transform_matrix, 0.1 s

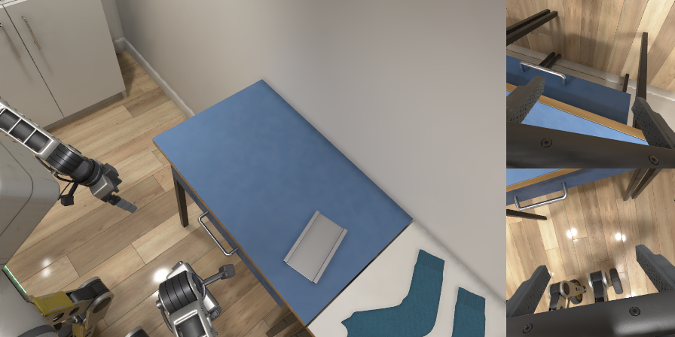R 349 -219 941, 27 5 -96, -11 -99 -9, 108. L 389 141 869, 34 -31 -89, 23 94 -24, 110. Base. Camera 235 -361 1789, 45 28 -85, 67 -73 11
right matrix: 0.957 -0.111 0.269 0.349 -0.130 -0.990 0.053 -0.219 0.260 -0.086 -0.962 0.941; gripper: 0.108
left matrix: -0.913 0.232 0.337 0.389 0.127 0.944 -0.305 0.141 -0.389 -0.236 -0.891 0.869; gripper: 0.110
base: 0.000 0.000 0.000

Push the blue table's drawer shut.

right matrix: 0.957 -0.112 0.269 0.349 -0.130 -0.990 0.051 -0.220 0.261 -0.083 -0.962 0.941
left matrix: -0.917 0.231 0.327 0.387 0.128 0.943 -0.308 0.143 -0.379 -0.240 -0.894 0.871
